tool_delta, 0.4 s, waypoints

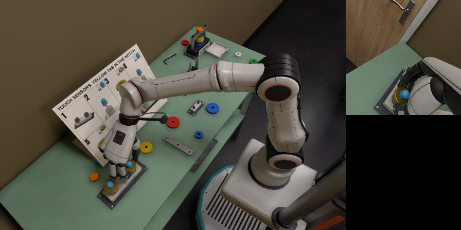R -175 832 379, 1 100 -1, -47 0 -88, 40, tips 21 35 176, 34 95 178, 9 98 177, -14 60 80, -31 59 72. Camera 1749, -2 81 59, 100 2 0

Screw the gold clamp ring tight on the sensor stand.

R501499501500499552485t501518496i499491498m499492498r499501499l500500499
